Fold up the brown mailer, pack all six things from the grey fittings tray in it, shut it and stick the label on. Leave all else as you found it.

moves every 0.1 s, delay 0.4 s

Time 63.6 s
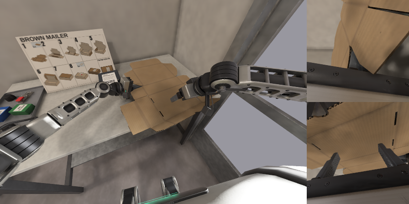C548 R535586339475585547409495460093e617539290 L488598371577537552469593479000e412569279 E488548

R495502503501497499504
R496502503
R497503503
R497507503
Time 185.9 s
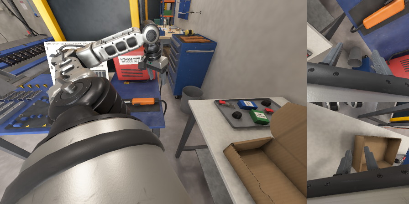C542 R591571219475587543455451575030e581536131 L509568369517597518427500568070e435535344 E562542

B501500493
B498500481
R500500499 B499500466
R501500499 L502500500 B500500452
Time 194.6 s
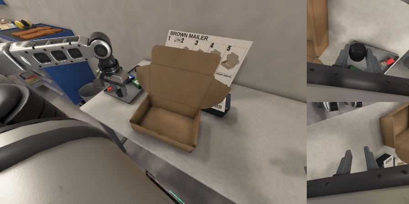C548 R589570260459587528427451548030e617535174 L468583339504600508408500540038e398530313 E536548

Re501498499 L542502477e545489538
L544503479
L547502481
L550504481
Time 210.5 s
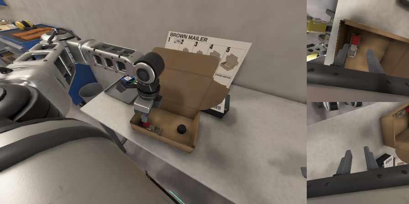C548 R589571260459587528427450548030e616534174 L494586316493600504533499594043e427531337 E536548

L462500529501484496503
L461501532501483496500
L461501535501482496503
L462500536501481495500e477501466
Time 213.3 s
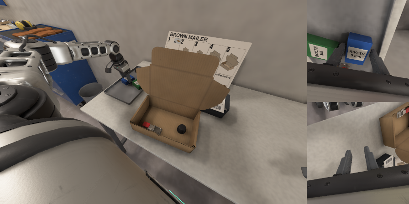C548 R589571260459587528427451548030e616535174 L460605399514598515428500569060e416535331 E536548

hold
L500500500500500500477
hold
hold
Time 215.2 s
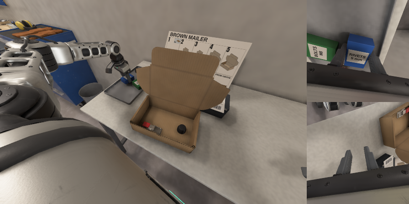C548 R589571260459587528427451548030e616535174 L460602399514598515428500569049e415534330 E536548

L496486475499498500500
L495488464500497500500
L496489455499496500500
L497490449499496500500
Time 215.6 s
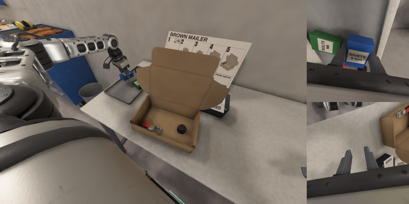C548 R589571260459587528427451548030e616535174 L459595396514598515427500569049e412532328 E536548

L499491447498496501500
Re499500500 L503492448498496501500e482501474
L507493451498495501500
L512493459498495500500
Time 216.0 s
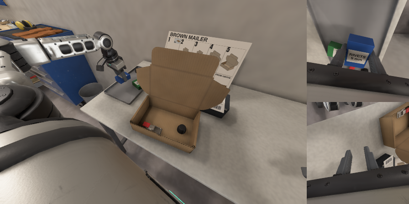C548 R589571260459587528427451548030e616535174 L457590378513598516424500565049e401530317 E536548

L516493466498495501500
L522495469498495501500
L527496470498495501500
L532496470497495501500
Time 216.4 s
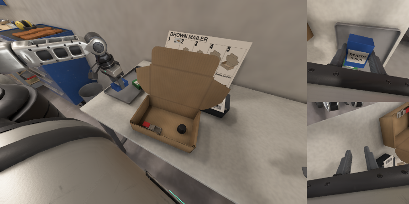C548 R589571260459587528427451548030e616534174 L460586358511598515419500559049e395530308 E536548

L536496470497495501500
L537496472498495501500
L537496474498495501500
Re500501500 L537498477499495500500e533497532
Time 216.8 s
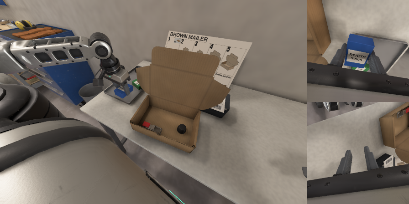C548 R589571260459587528427451548030e616534174 L470584344508599513415500553049e398530313 E536548

L537500481500496499500
L539500485501497499500
L541501487502497499500
L541501489502497498500e547499524
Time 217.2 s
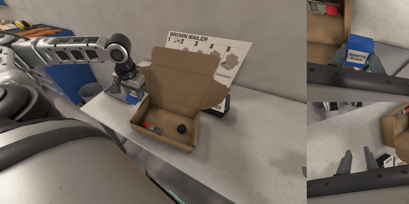C548 R589571260459587528427451548030e616535174 L486583333505599511411500546049e411530327 E536548

L539502491502498498500
L535502493503498498500
L530503494
L524506495502499499500
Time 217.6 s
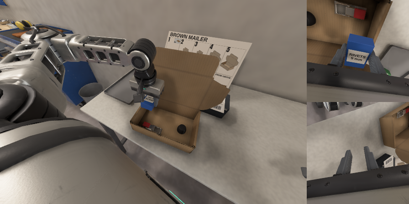C548 R589571260459587528427451548030e616535174 L503584327506599514409500542049e430530339 E536548

L518511495e521502505
Re500500500 L513520496501500499500
L511527497501500499500
L507529497501500499500
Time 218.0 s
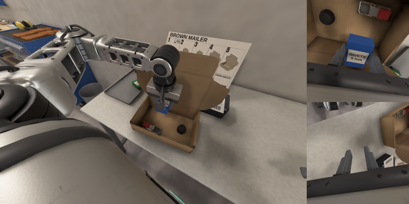C548 R589572260459587528427451548030e616535174 L516586324507598517408500540049e446531343 E536548

L504527498
L502520499
L501516500
L500513500
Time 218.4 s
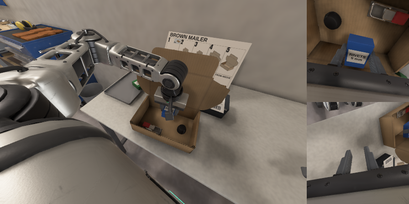C548 R589571260459587528427451548030e616535174 L521596323508598518408500540049e452535344 E536548

L499511500
L499508499
L499506500
hold
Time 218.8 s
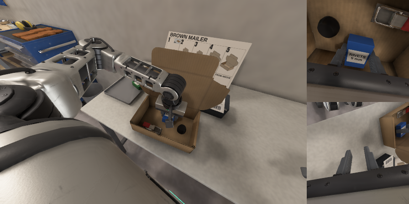C548 R589572260459587528427451548030e616535174 L522604323508598519408500540049e453539343 E536548

hold
hold
L500500500500500500514
L500500500500500500509
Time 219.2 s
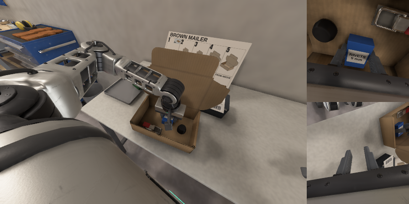C548 R589572260459587528427451548030e616535174 L521607322508598519408500540049e453540343 E536548

hold
hold
hold
hold
L500494499
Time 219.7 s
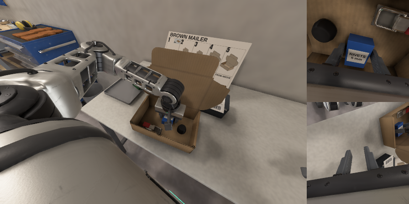C548 R589572260459587528427451548030e616535174 L521607323508598519408500540058e453540343 E536548

L500488499
L499483499
L499480500
L498478499
L497477499499500501500
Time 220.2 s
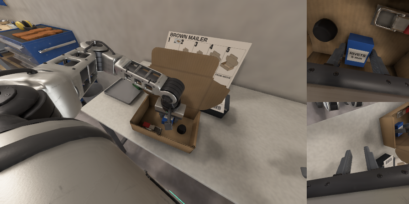C548 R589572260459587528427451548030e616535174 L521604322508598519408500540058e453539343 E536548

L495477500
L491478502498501501504
L481480505498502501500
L472481508498504501500
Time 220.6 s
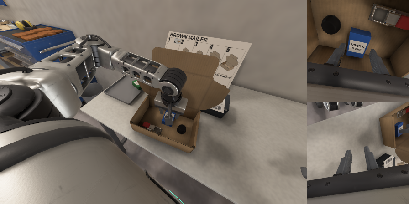C548 R589572260459587528427451548030e616535174 L520595322508598518408500540058e451535344 E536548

L466486509498505501500
L463493508497506501500
L461497507498508501500
L460499507498509502504
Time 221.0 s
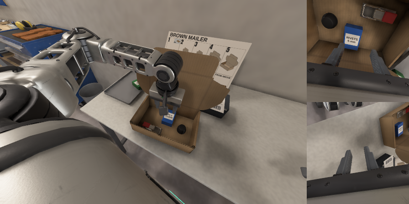C548 R589572260459587528427450548030e616535174 L513586324507599515410500543062e442531342 E536548

L460500509499510502500
L462500512499511501500
L465500515499512501500
L468499518499513501500
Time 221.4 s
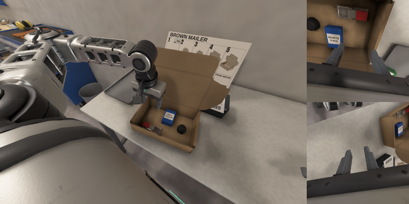C548 R589571260459587528427450548030e616535174 L497584327508599511415500553066e421530334 E536548

L470500521500514500500
L471500523500516500500
L473501525500517500500
L475502526501518501505e489503485
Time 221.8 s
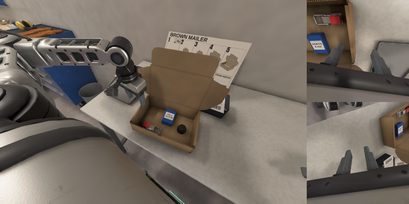C548 R589571260459587528427450548030e616535174 L481584334508599508426501567066e405530321 E536548

L477503526501518501500
L480503525500518500500
L485503523500518500500
L490503520501518500500
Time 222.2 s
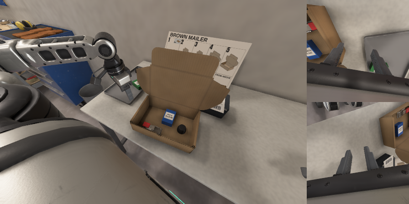C548 R589571260459587528427451548030e616535174 L470584344510599506444501583067e398529312 E536548

L497503518501518500500
L502503516500517500500
L506503517500517500503
L507503519500518500500
